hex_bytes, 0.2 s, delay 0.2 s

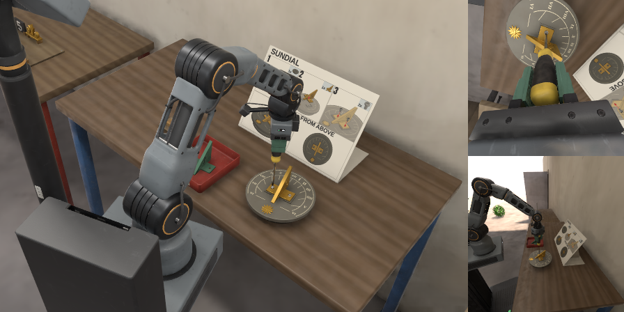R 151 919 1069, 0 100 0, 6 0 100, 29. Base. Camera 1982, 2 67 74, 100 -3 0

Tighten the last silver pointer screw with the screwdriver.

8058078527F6808667FFF800800800
